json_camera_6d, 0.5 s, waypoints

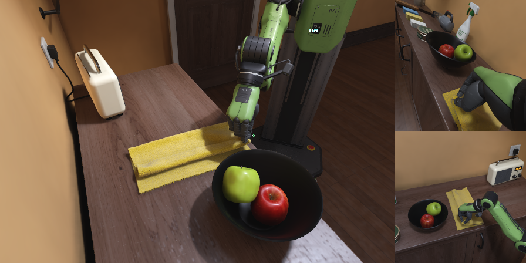R 131 15 633, 11 78 62, -51 58 -64, 0, tips 17 39 123, 17 55 124, 6 45 63, -10 43 56. Camera 484, -2 -75 -66
{"arm": {"position": [0.131, 0.015, 0.633], "rotation": [0.854, 0.241, -0.461, -0.508, 0.581, -0.636], "gripper": 0.000, "thumb": [0.017, 0.039, 0.123], "index": [0.017, 0.055, 0.124], "middle": [0.006, 0.045, 0.063], "ring": [-0.010, 0.043, 0.056]}}

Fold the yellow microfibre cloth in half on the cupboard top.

{"arm": {"position": [0.133, 0.020, 0.632], "rotation": [0.858, 0.241, -0.454, -0.502, 0.581, -0.640], "gripper": 0.000, "thumb": [0.016, 0.036, 0.123], "index": [0.017, 0.057, 0.124], "middle": [0.006, 0.044, 0.070], "ring": [-0.010, 0.042, 0.061]}}
